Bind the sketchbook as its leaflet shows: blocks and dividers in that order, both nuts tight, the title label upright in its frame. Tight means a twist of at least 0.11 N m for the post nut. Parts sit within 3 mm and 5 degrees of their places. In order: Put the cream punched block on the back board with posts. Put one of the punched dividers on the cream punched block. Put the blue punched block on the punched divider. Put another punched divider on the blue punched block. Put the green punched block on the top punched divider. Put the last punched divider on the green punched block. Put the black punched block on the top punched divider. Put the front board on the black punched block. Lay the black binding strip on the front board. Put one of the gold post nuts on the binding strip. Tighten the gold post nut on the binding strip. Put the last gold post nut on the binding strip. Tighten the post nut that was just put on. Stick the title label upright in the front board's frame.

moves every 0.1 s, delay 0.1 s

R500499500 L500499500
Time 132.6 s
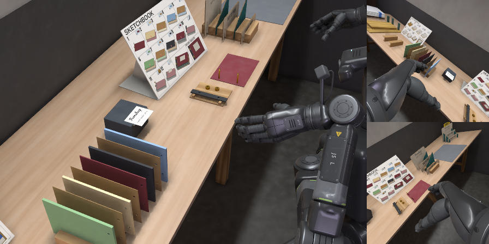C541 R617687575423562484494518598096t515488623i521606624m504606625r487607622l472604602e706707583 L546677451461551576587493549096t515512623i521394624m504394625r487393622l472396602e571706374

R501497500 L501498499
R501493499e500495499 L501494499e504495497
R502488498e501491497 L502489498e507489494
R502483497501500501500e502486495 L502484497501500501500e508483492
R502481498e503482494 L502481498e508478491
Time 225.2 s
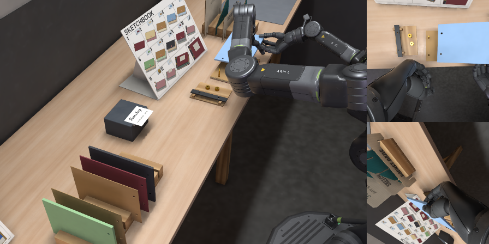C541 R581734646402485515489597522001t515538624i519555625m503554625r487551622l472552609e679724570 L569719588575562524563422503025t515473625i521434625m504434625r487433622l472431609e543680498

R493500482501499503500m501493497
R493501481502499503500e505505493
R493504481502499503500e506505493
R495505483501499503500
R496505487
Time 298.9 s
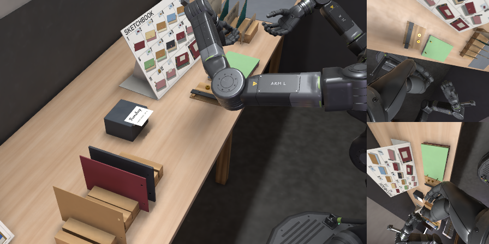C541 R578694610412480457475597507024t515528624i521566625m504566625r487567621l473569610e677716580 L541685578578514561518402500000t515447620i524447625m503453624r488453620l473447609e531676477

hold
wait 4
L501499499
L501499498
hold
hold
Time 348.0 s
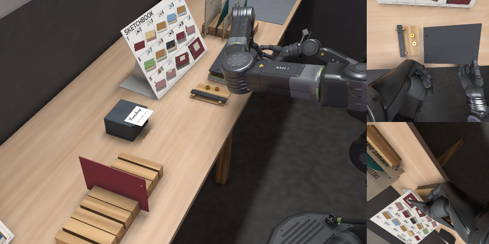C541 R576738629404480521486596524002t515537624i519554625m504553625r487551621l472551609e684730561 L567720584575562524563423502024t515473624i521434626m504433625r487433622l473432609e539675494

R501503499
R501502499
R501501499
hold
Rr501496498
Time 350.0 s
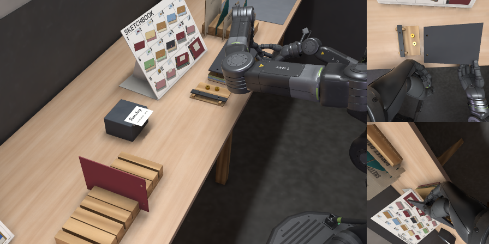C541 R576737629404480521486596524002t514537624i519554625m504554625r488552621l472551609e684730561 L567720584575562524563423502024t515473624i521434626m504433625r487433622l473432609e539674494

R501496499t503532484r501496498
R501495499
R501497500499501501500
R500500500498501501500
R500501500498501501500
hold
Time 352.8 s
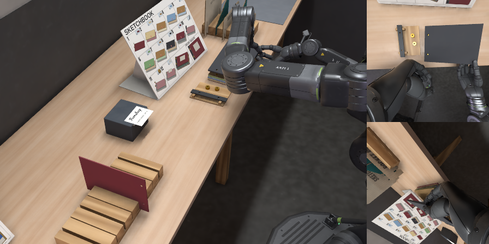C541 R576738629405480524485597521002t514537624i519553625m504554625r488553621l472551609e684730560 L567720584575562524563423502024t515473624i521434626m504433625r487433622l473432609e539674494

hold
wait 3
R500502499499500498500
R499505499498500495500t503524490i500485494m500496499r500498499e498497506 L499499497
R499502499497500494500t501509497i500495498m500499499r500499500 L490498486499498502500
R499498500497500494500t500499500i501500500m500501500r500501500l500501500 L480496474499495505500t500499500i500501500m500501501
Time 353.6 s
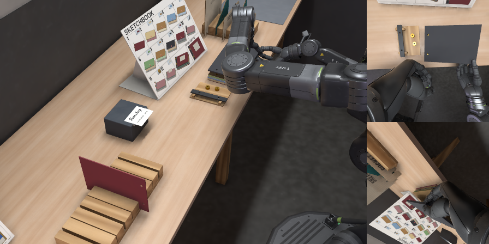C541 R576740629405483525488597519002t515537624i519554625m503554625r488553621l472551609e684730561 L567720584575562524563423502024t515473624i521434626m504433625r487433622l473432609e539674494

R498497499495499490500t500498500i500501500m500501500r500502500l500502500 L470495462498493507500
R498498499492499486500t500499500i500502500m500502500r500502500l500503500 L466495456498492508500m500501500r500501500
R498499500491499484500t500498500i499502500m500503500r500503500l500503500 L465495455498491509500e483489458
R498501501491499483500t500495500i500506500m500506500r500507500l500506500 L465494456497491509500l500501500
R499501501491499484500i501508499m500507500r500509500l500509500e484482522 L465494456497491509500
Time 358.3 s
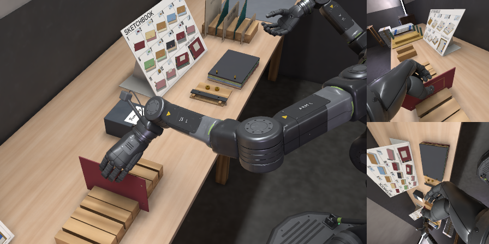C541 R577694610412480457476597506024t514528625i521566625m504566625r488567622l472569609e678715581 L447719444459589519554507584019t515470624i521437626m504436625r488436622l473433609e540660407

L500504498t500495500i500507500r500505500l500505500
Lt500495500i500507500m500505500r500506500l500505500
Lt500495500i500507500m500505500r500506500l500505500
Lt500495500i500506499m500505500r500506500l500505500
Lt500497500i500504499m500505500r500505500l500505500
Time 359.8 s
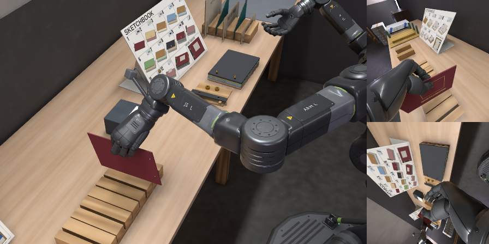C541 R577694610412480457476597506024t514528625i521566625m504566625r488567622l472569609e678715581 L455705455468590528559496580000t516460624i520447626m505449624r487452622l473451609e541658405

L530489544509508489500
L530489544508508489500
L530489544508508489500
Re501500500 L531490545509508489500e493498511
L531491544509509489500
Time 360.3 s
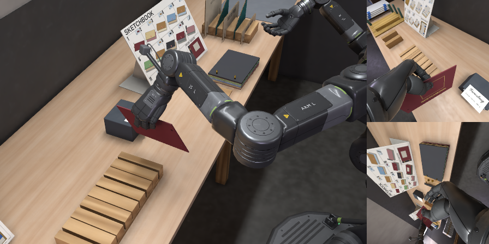C541 R577694610412480457476597506024t514528625i521566625m504566625r488567622l472569609e678715581 L471700478491589545567473569000t516460624i520447626m505449624r487452622l473451609e538658409

L531491544509509490500
L531493544509508489500
L531493544508508489500
L531492545509508489500m499505498
L531492544509508490500
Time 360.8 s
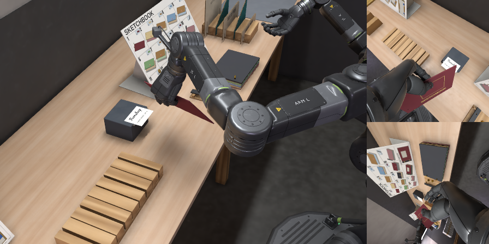C541 R577694610412480457476597506024t514528625i521566625m504566625r488567622l472569609e678715581 L487696502515581557569450553000t516460624i520447626m505449624r487452622l473451609e534658417

L531492544509508490500
L531493544509509490500e491500523
L530493544509509490500e492500523
L530492544509508490500e492501526
L531493545508508489500
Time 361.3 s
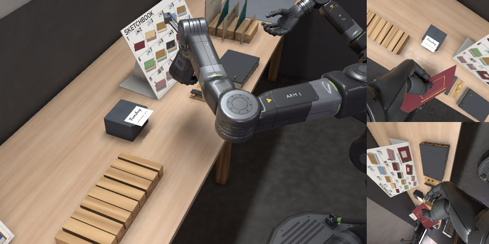C541 R577694610412480457476597506024t514528625i521566625m504566625r488567622l472569609e678715581 L504693525538566565564431533000t516460624i520447626m504449624r487452622l473451609e529659428

L532493546509508489500
L531493545509508490500
L531493545509508490500t501470485
L531493544508508490500
L532494545509508489500e498506536
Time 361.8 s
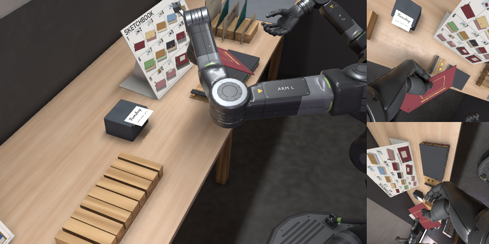C541 R577694610412480457476597506024t514528625i521566625m504566625r488567622l472569609e678715581 L520689549558547567553416513000t516460624i520447626m504449624r487452622l473451609e526662444

L532494546509508489500
L531493545509508490500
L531493544509508490500
L526495536507506492500
L518497524505504495500
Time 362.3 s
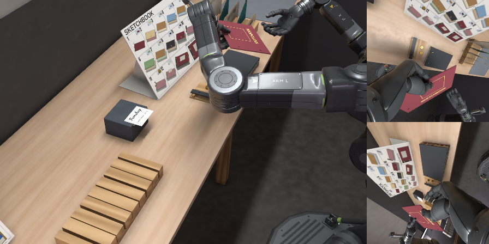C541 R577694610412480457476597506024t514528625i521566625m504566625r488567622l472569609e678715581 L537685573575524562536407493000t515460624i520447626m504449624r487452622l473451609e526666463

L510497512503502497500
L504498504
L501498500
hold
hold
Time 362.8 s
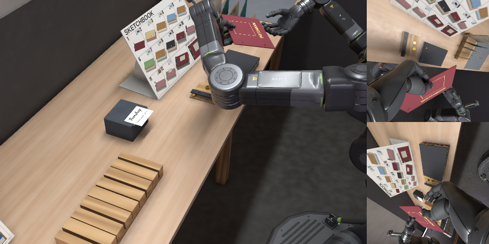C541 R577694610412480457476597506024t514528625i521566625m504566625r488567622l472569609e678715581 L540685578577519561532406489000t515460624i520447626m504449624r487452622l473451609e528668469

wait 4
R501498498 L501499498
hold
hold
hold
R494496493502502501500 Lt500470485i499523489m501504497r501504498
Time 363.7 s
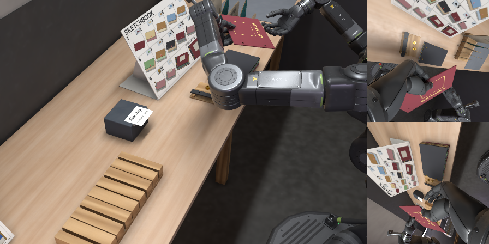C541 R577694610412480457476597506024t514528625i521566625m504566625r488567622l472569609e678715581 L540685578577519561533406489000t515460624i520447626m504449624r487452622l473451609e528668469

R486492487504504502500
R483490485503504502500
R484492487502503501500t501501500i500499500m500499500r500499500l500499500
R485494491e486499496
R486496493t500503500i500497500m500497500r500497500l500497500
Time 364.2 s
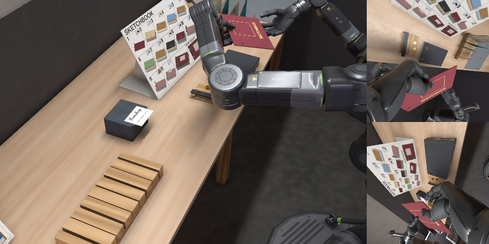C541 R570691604410480461474596512023t515528625i521566625m504566625r488566622l472568609e675716579 L540685578577519561533406489000t515460624i521447626m504449624r487452622l473451609e528668469

R491498496t500505500i500495500m500495500r500495500l500495500
Rt500505500i500495500m500495500r500495500l500495500
Rt500505500i500495500m500495500r500495500l500495500
Rt500505500i500495500m500495500r500495500l500495500
Rt500505500i500495500m500495500r500495500l500495500
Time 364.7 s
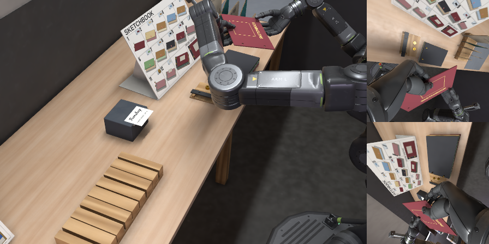C541 R566690603410480461474596512010t515534625i521559626m504559625r488560622l472561609e671715578 L540685578577519561533406489000t515460624i521447626m504449624r487452622l473451609e528668469

Rt500505500i500494500m500494500r500495500l500495500
Rt500505500i500494500m500494500r500495500l500495500
Ri500497500r500495500l500495500
Rt501512495i499493497m500498498r500494500l500495500 Lt499477490i499517493m500503499r501504498
R501499499t502524489i498488494m501496496 Lt499492497i500506498m500501499r500501499
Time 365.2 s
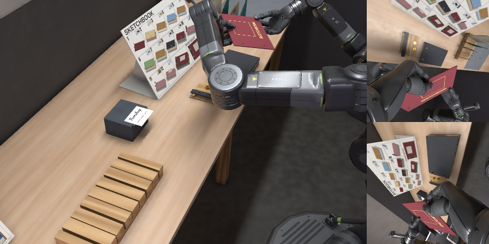C541 R566690603410480461474596512000t515538625i522554626m504552626r488552622l472553609e671715578 L540685578577519561533406489000t515460624i521447626m504449624r487452622l473451609e528668469

Rt504532483i498483491m501493495 Lt500501500i500499500m500499500r500499500l500499500
Rt504530485r501494497 Lt500501500i500499500m500499500r500499500l500498500
Ri501481491m500492496l501499500 Lt500501500i500499500m500498500r500498500l500497500
Lt500502500i500499500m500497500r500497500l500497500
Rt503528486r501496498 Lt500505500i500493500m500494500r500493500l499493500
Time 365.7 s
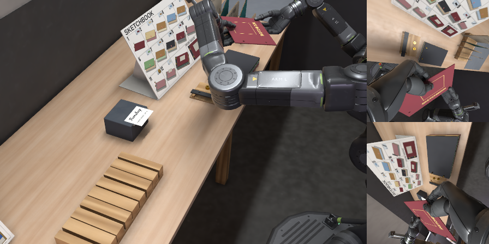C541 R566690603410480461474596512000t515542624i517554625m504552624r487548621l472551609e671715578 L540685578577519561532406489002t516462625i520444627m504447624r487450622l473449609e528668469

Ri503480491m501493497r501497499 Lt500511500i500487500m500490501r500484501l500488500
Lt500507500i500491499r500487500l500490500
Li500497499l500493500
Ll500495500
Rt501529485i500481492m501494497 Lr501500500
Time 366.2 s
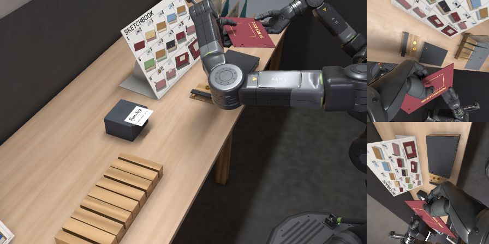C541 R566690603410481461474596512000t516541624i520554625m503552625r488549622l473550609e671715578 L540685578577519561532406489021t515471625i521435626m504436625r487435622l473436609e528668469

R502499500 L501498499m500498500r501499500l500497500
R505500501 L496497495
R508502503500501500500i503480490 L490496490t499501500i500499500m500498500l500498500
R510509509501504499500 L486495488r500499500
R510518516502508497500 L489496489500501500500
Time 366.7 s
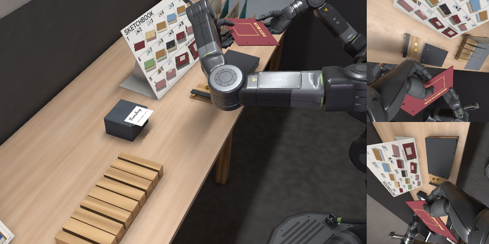C541 R568691604409481462475596512000t516541624i519554625m504552624r488548622l473550609e673716578 L537684575577519561532406489022t515472625i521435626m504434625r488434622l473432609e527668468

R512528524502513496500t500529485i499482492 L498502495499502502500t500501500
R513535529503516495500 L509510501497503504500
R515538532503518494500i497483492r501496498e513511489 L519518507495505506500e502498512
R515538532504518494500i494485493r501495497e510511489 L525522509493506507500
R514538531504518494500e508510489 L528524510493506508500
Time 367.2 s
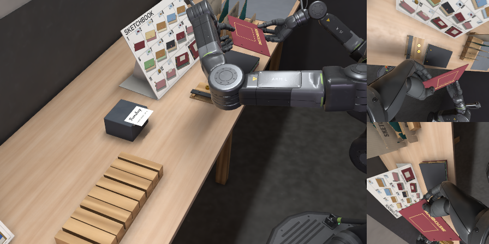C541 R573706617402489482486597521000t518541624i527554626m504552625r488550622l473550609e680720575 L538688574579525557536407491024t515473624i521434626m504434625r488432622l473431609e527668468

R514539531504519494500i493482492e505509490 L528526510492506508500
R513537531504519494500e502507490 L527526510492507508500
R512535529503517494500e498506491 L526526510493507509500
R509528523502513496500 L527526510493507509500
R506517515502509498500t499528486i495481491 L527526510493506509500
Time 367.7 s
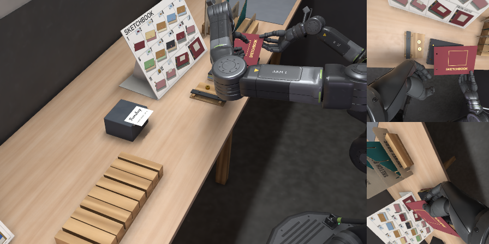C541 R580729636401501516506595530000t517541624i524555626m504552625r488550622l473550609e683724570 L553704580579545541550414498024t515473624i521434626m504434625r488433622l473431609e530668479

R503507507501505499500 L527525510493506508500
R502503502500503499500 L526525509493506508500
L522521507494505507500
L517516505495504506500
L510508503
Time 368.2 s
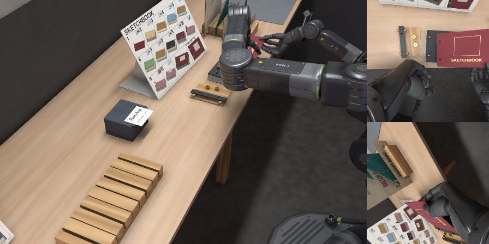C541 R582733640403503522510595530000t516541624i525553625m504552625r488550622l473550609e682725569 L566717584576560526562421502024t515473624i521434626m504434625r488433622l473431609e536670491

L505503501499501501500
hold
hold
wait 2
Ri494482491r501493496
hold
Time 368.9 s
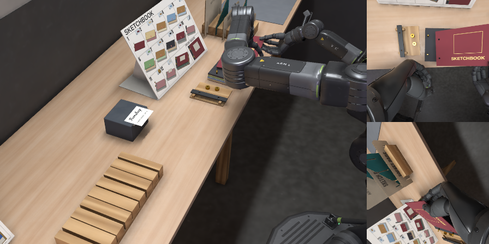C541 R582733640403503522510595530000t516541624i525553625m504552625r488550622l473550609e682725569 L567719585575562524563422502024t515473624i521434626m504434625r488433622l473431609e538670494

hold
R499494496500501501500
R497490492499501502500
R495492487497502503500i497480491m501495498r501495497
R493497484496503504500e498504492
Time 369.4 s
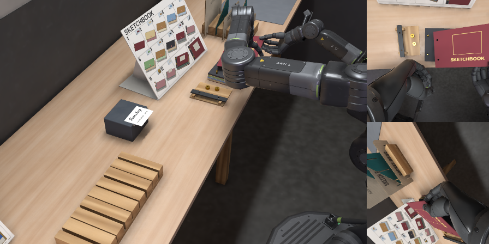C541 R581731638403502523509595530000t515541624i522554625m504552625r487549621l473550609e681726568 L567719585575562524563422502024t515473624i521434626m504434625r488433622l473431609e538670494

R492504483496503505500e502504493
R492508484497503505500e502505492
R494514485497503504500e503505493
R495514487498502503500t503529485e505503496
R497512492498502502500e504501498
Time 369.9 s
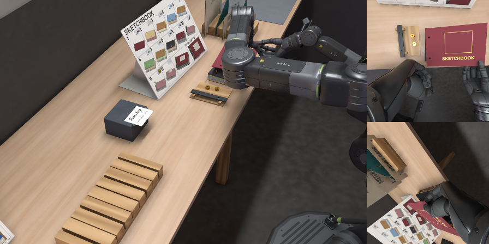C541 R577734631404496528503597523000t514541624i520554626m505552625r487549621l473550609e682728564 L567719585575562524563422502024t515473624i521434626m504434625r488433622l473431609e538670494

R498507495
R499503497
R500501498
hold
L501499499
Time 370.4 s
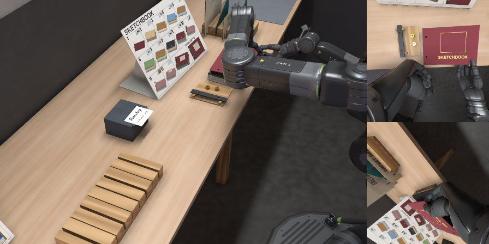C541 R576738629405495530502598521000t514541624i520554626m505552625r487549621l473550609e683729563 L567719585575562524563422502024t515473624i521434626m504434625r488433622l473431609e538670494

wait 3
R501498499502501501500
R501498499503503501500
R501499499503503501500
R501498499503503501500e501501499
R501499500502502501500
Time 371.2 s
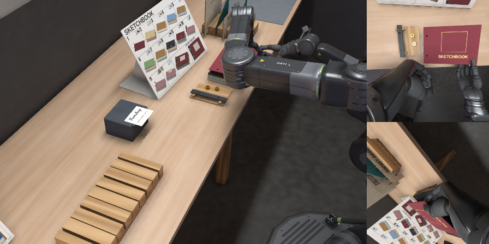C541 R576738629406494533502597525000t514541624i520554626m505552625r487549621l473550609e682730561 L567719585575562524563422502024t515473624i521434626m504434625r488433622l473431609e538670494

R501499500501501501500r502496498e504498505
Re503498504
R501498499
Rt504529485r500497498
hold
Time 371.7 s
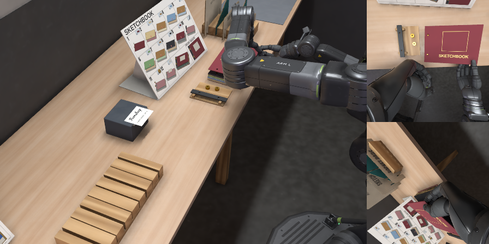C541 R576738629406492534502596527000t514541624i520554626m505553625r488550621l473550609e684729562 L567719585575562524563422502024t515473624i521434626m504434625r488433622l473431609e538670494

hold
R500499499
hold
R500501499
R501503499
R501504499
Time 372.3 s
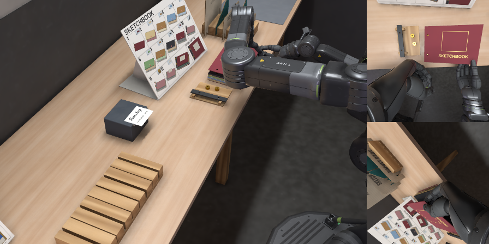C541 R576738629406492534502596527000t514541624i520554626m505553625r487550621l473550609e684729562 L567719585575562524563422502024t515473624i521434626m504434625r488433622l473431609e538670494

R501504499
hold
hold
R500499499t504527487m500493497r501498499l500499500
hold
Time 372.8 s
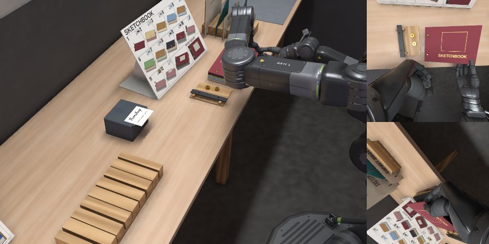C541 R576740629406492534502596527000t515543623i520553625m505552625r487550620l473550609e684729562 L567719585575562524563422502024t515473624i521434626m504434625r488433622l473431609e538670494

hold
hold
hold
R500499500
hold
R500499499
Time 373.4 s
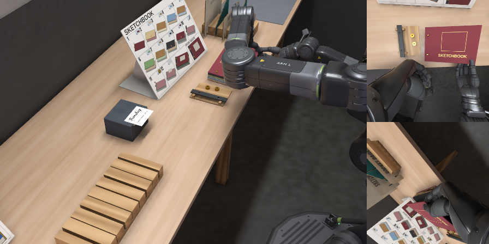C541 R576740629406492534502596527000t515541624i520553626m505552625r488551621l473549609e684729562 L567719585575562524563422502024t515473624i521434626m504434625r488433622l473431609e538670494

hold
Rt504530485r500498499
hold
R500500500498500500500
R500501500497500499500t503523490i499485494m500495498
R500499500496500498500t501508497i500495498m500498499r500499500
R500497500496499497500t500499500i501500500m500501500r500501500l500501500
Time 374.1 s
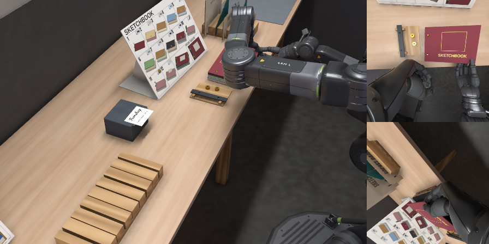C541 R576740629406494534502597524000t515540624i519553626m505552626r488551621l473549609e683729562 L567719585575562524563422502024t515473624i521434626m504434625r488433622l473431609e538670494

R499497501493498493500t500499500i501501500m500502500r500502500l500502500
R499498501490497489500t500497500i500503500m500503500r500503500l500503500
R499499501488497487500t500498500i500503500m500503500r500503500l500503500
R500500501487496487500t500494500i500507500m500507500r500506500l500507500
R501501500488496488500t500494500i501506500m500509500r500507500l500511500
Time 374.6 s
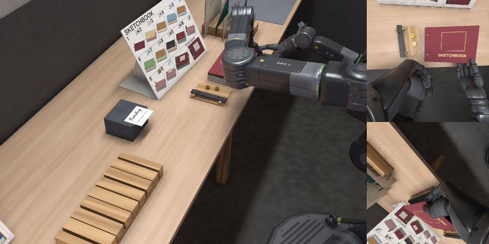C541 R575741629406509532514598513002t515538624i520555626m505554625r488554621l473551609e680725569 L567719585575562524563422502024t515473624i521434626m504434625r488433622l473431609e538670494

R503502499490497489500t500496500m500510500r500506501l500509500
R508503497492498491500m499510501l500506500
R512504495494498493500m499511502
R514503493496499495500m499504502
R514500492497499496500t500498500i500502500m500504501r500503500l500503500
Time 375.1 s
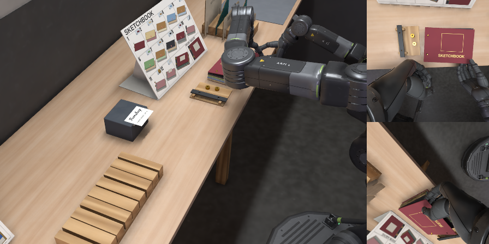C541 R578743628408533522533594495015t515532624i521562626m504564624r488561622l473563609e676719576 L567719585575562524563422502024t515473624i521434626m504434625r488433622l473431609e538670494

R514487492498499498500m500499500
R514474493t500496500i500503500m500499500r500504500l500504500
R514462492m500499500e506497505
R515456491t500497500i500503500m500501500r500502500l500503500e504495507
R516453491i500502500e504493509
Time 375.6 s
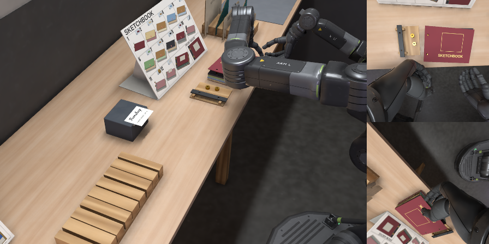C541 R585735625409537520537593493021t515529624i521565626m504566626r488566622l473567609e681719577 L567719585575562524563422502024t515473624i521434626m504434625r488433622l473431609e538670494

R516454491r500501500l500501500e503491511
R515458491e504489513
R513465493e508485516
R507479495e507488512
hold
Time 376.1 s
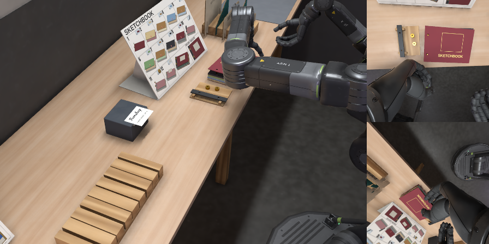C541 R593713620410537520537593493024t515527624i521566626m504567625r488567622l473569609e684714583 L567719585575562524563422502024t515473624i521434626m504434625r488433622l473431609e538670494

hold
R500499499
L500499499500500501500t500498500i500501500m500501500r500502500l499502500
L498500500500501506500
L496501501499503511500t500497500i500503500m500502500r500503500l500502500
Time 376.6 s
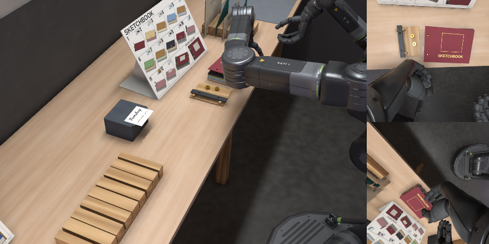C541 R594711620409537520537593493024t515527624i521566626m504567625r488567622l473569609e685712585 L567720585574563524564423503022t515472624i521435626m504434625r488434622l472432609e538670494

L494502503499504515500t500496499i500504499m500501500l500502500
L493503504499504517500t501490497i500507498m500502499r500503500l500503500
L492504503499504519500t500499500i500501500m500501500e506486512
L492503503499504519500t501494498i500504499m500502499r500503500l500503500
L492503503498504519500t499504502i500500501m500501501
